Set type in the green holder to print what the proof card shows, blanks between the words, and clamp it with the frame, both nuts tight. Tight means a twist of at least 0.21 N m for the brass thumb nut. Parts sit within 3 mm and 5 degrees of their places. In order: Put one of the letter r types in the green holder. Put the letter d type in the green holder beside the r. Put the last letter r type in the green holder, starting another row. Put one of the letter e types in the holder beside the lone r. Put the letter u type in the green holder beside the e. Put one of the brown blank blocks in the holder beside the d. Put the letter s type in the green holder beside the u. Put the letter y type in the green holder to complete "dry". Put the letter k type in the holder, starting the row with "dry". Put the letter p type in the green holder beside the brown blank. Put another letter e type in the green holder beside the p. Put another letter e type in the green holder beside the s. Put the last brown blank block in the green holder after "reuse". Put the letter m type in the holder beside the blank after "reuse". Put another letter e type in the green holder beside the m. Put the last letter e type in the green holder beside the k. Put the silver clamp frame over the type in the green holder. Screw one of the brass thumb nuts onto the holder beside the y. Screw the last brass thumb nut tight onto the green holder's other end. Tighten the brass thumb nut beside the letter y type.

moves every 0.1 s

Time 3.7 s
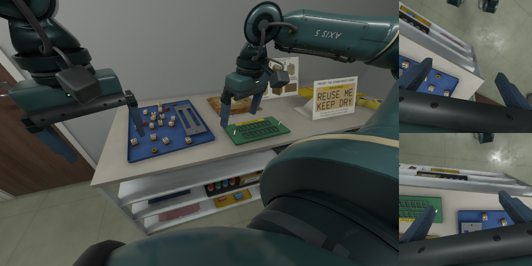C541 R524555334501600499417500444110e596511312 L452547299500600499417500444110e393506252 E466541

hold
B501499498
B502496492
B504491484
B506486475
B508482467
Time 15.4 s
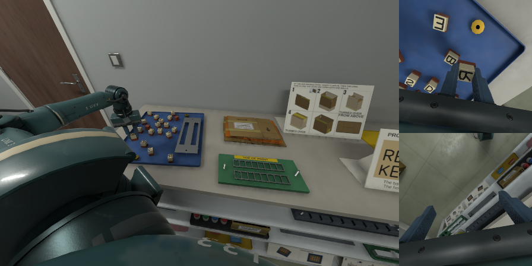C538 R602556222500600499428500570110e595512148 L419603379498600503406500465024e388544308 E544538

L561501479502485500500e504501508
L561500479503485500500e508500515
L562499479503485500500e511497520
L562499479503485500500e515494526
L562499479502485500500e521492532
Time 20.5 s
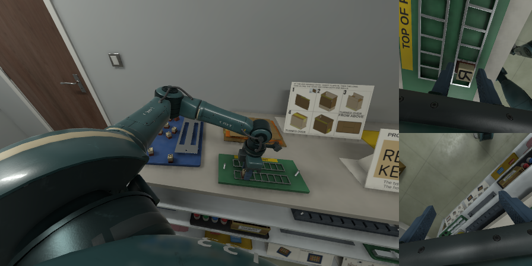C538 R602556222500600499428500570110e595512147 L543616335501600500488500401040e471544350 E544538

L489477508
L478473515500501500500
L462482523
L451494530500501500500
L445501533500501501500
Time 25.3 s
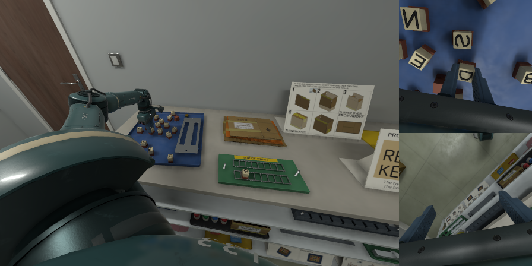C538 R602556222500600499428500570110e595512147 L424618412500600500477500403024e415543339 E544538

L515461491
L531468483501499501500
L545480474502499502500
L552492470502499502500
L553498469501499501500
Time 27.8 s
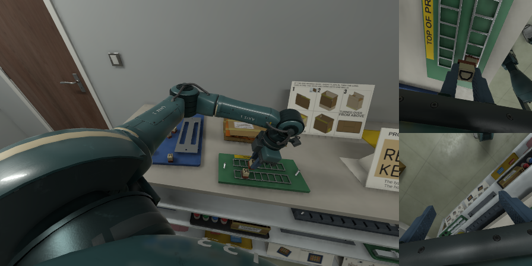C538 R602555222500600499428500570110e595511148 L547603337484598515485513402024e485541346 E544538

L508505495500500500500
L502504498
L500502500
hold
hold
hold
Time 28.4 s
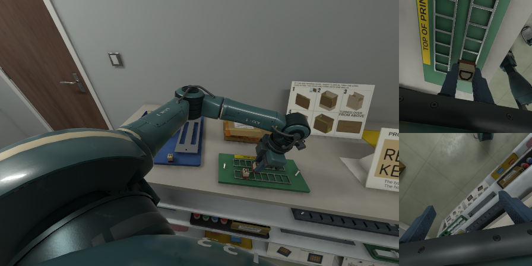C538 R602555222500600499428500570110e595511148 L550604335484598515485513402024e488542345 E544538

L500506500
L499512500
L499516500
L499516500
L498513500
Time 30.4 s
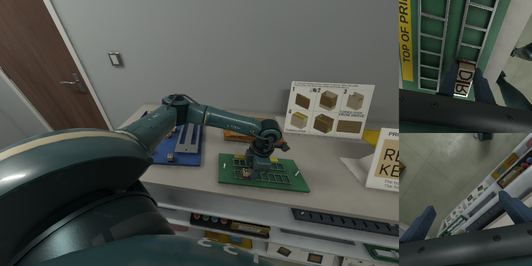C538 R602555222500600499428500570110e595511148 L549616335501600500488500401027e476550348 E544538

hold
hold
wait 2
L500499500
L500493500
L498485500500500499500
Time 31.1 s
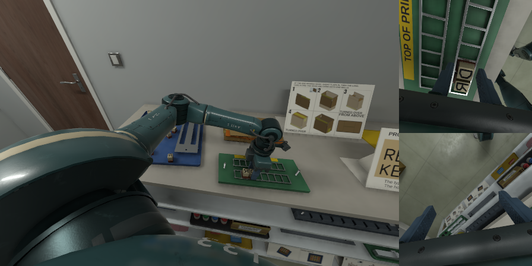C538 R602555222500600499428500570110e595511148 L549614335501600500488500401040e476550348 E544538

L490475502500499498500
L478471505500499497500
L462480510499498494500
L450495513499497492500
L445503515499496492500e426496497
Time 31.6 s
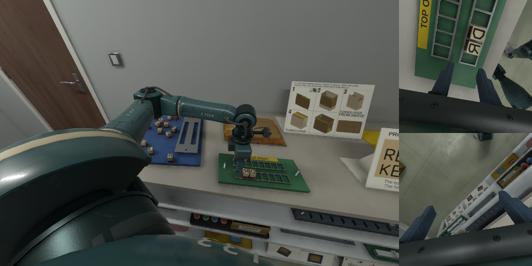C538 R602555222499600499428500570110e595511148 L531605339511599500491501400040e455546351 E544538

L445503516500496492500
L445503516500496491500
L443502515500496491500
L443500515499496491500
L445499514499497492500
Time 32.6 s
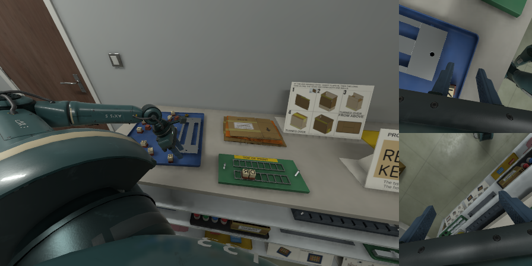C538 R602556222500600499428500570110e595512148 L473607356542591502506500400040e392536315 E544538

L455507515500497493500
L469512510500498496500
L486514505
L496510502500500499500
hold
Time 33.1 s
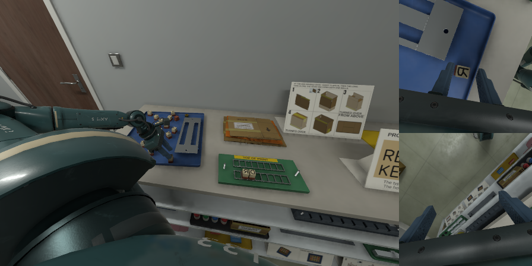C538 R602556222499600499428500570110e595512147 L462612360548588503508499400040e387534307 E544538

hold
hold
L500504501
L500508501500500501500
L499512501
L499514501
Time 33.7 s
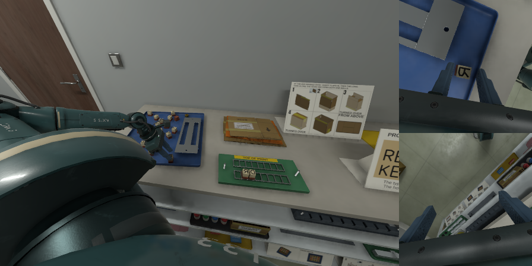C538 R602556222500600499428500570110e595512147 L462614360547588503508500400040e388535309 E544538

L499513501
L499510500
L500505499
hold
hold
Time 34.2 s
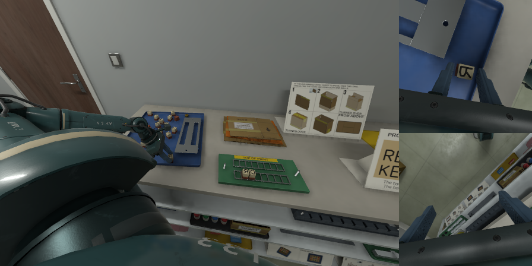C538 R602556222500600499428500570110e595512148 L461619360547588503508500400040e389535310 E544538

L500500500500500500471
hold
hold
hold
hold
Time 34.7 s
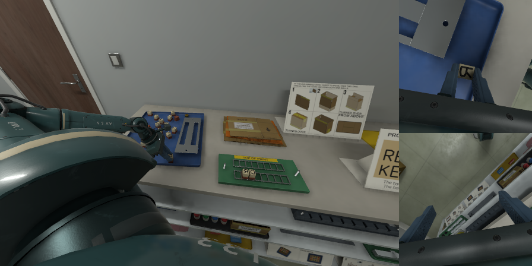C538 R602556222500600499428500570110e595512148 L461619360547588503508500400024e389535310 E544538

hold
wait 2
L500492500
L502482500e496502492
L510468499
L520460498501501501500
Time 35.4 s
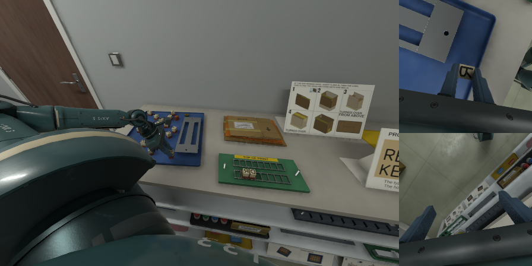C538 R602556222500600499428500570110e595511148 L464609360547588504508500400024e388535308 E544538

L536467496501502502500
L550481495501503502500
L558493494502503502500
L560498493502503502500
L561499493502503502500
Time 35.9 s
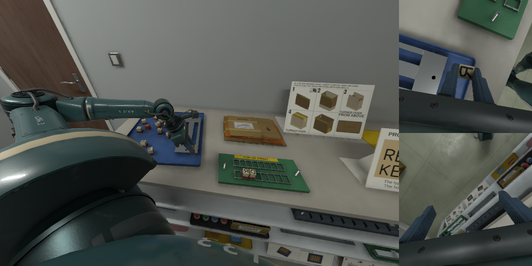C538 R602556222500600499428500570110e595511148 L492602357543590504502503400024e398537323 E544538

L562499494502503502500
L561499495502503503500e550509543
L562499494502503503500e556508538
L562499493503503502500e559507532
L563502492502503502500e564509527
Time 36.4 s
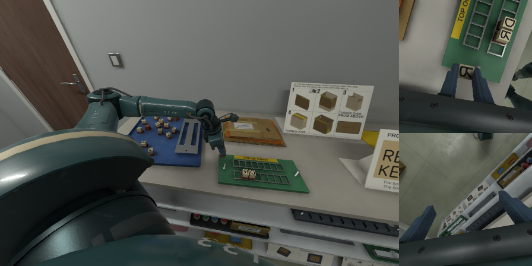C538 R602557222500600499428500570110e595512147 L525603353539592505497507400024e425545344 E544538

L563500492502503502500
L562498492502503503500
L561497492502503502500
L563498493502503502500
L564498493503503502500
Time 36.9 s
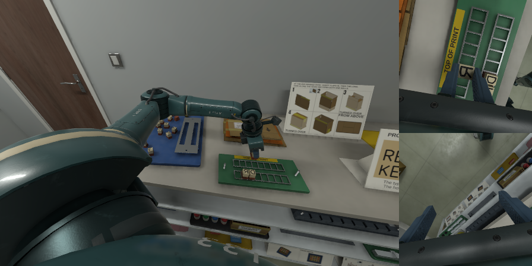C538 R602556222500600499428500570110e595512147 L558602349534594506491510401024e461547351 E544538

L563498493503503502500
L559499493502503502500
L554501494502503502500
L540504496
L524506498501502500500
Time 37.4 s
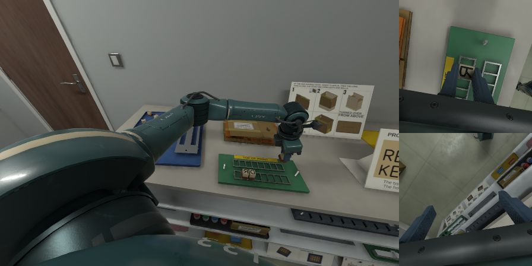C538 R602556222500600499428500570110e595512148 L584602346531595508486512402024e491547343 E544538

L509506500
L502505501
hold
hold
hold
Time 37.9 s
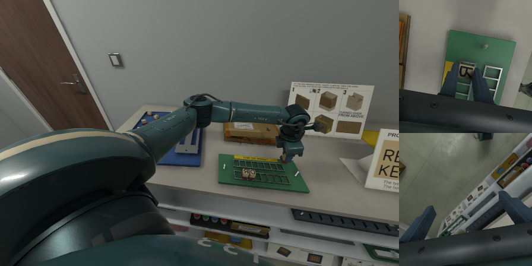C538 R602556222500600499428500570110e595512148 L586604346531595507485513402024e494548342 E544538

L499508500
L499516500
L500519499
L501517499
L500513499
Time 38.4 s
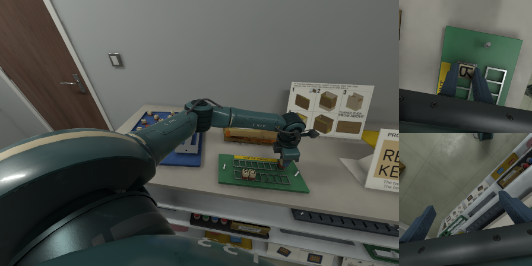C538 R602556222500600499428500570110e595512148 L586612345531595507485512402024e494551341 E544538

L499509500
L499506501
L500505500
L502503498
L502503496499499500500
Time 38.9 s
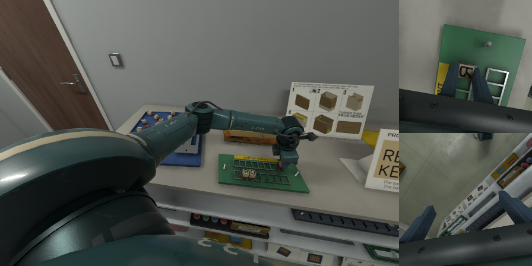C538 R602556222500600499428500570110e595512148 L586614345531595507485513402024e494553341 E544538

L501504497495499495500
L499505499491499490500
L497506501489500488500e476510509
L497505502490500489500e479510507
L497505502
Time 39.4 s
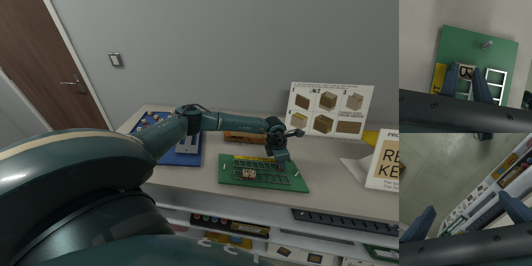C538 R602556222500600499428500570110e595512148 L585616346546589495487501401024e486557344 E544538

L498504501
L499504501500500501500
hold
hold
L499499501
L499493501
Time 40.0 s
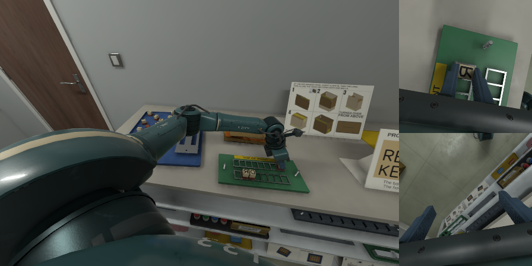C538 R602556222500600499428500570110e595512148 L585616346547588494488499401024e485557344 E544538

L499484501502500502500
L499477500504500504500
L500480499507501507500
L502485498508501510500
L502489499508500510500
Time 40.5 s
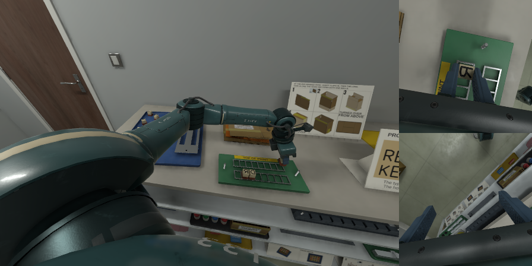C538 R602556222500600499428500570110e595512148 L585607346538592501486507401024e489551344 E544538

L502491500507500508500
L500496500505500505500
hold
hold
hold
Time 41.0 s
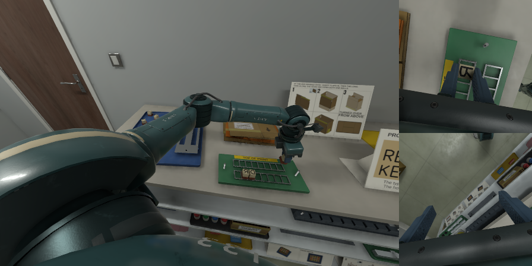C538 R602556222500600499428500570110e595512148 L585604346531595508486513402024e494547342 E544538

L501507500499501500500
L501515501
L500518501
L500516500500500499500
L500512500
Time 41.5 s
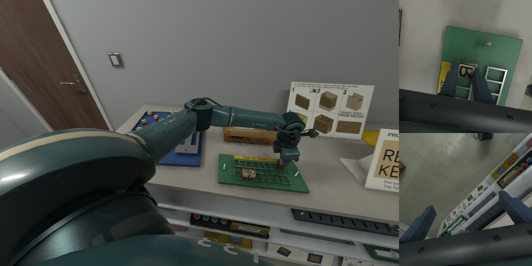C538 R602556222500600499428500570110e595512147 L586611346531595507485512402024e494550341 E544538

L500509501
L500507501
L500505499
L502503497
L503504496
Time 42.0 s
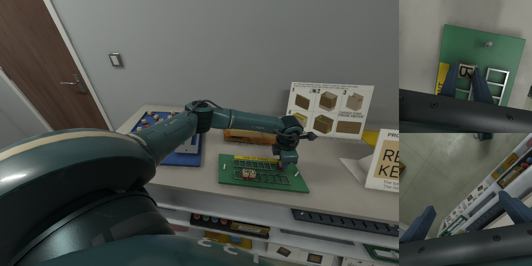C538 R602556222500600499428500570110e595512148 L586614345531595507485512402024e494552341 E544538

L501505497495499495500
L500504500491499489500
L499505501489500487500
L498505503490500489500
L499505502
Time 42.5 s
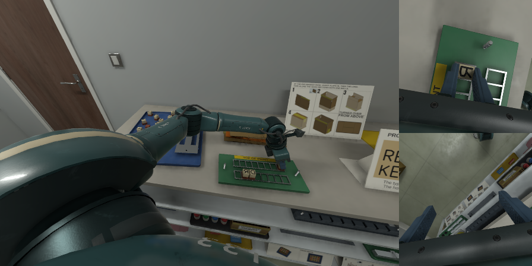C538 R602556222500600499428500570110e595512148 L585616346547588493487499401024e486557344 E544538

hold
L500504501500500500500
hold
hold
L500499501
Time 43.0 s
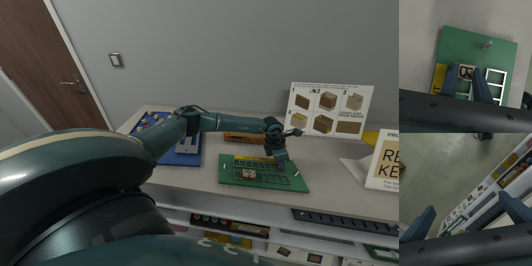C538 R602556222500600499428500570110e595512148 L585616346548588493487499401024e485558344 E544538

L500493501500500501500
L500484500499499503500
L500477500498499505500
L500480500496500509500
L501486499494500511500
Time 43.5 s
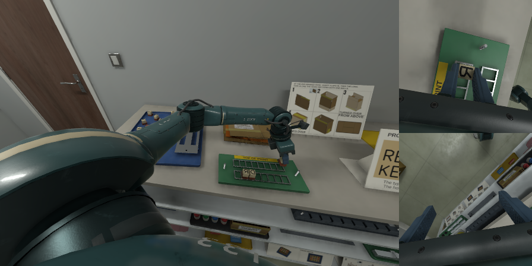C538 R602556222500600499428500570110e595512148 L585608346539592489488494401024e488553343 E544538

L501491498494499511500
L501492498495499509500
L500495499498500506500
L500498500
hold
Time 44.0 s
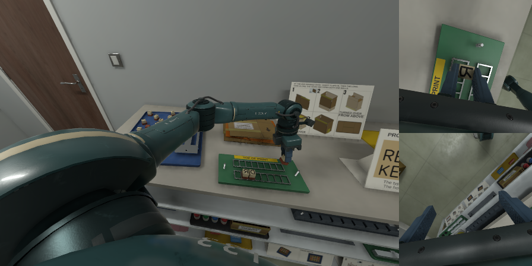C538 R602556222500600499428500570110e595512148 L585605345528595485490487401024e496550340 E544538

hold
hold
hold
L500501501
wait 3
L500506500
L500513501499499500500
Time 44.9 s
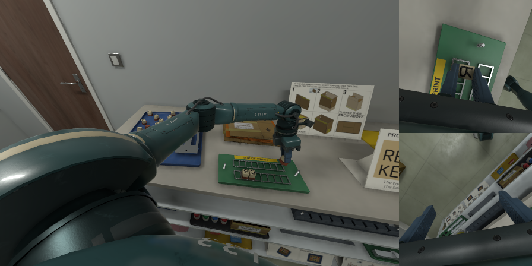C538 R602556222500600499428500570110e595512148 L586606346528595485490487401024e496551340 E544538

L500517501
L500515501
L500512500
L500509500
L500507500
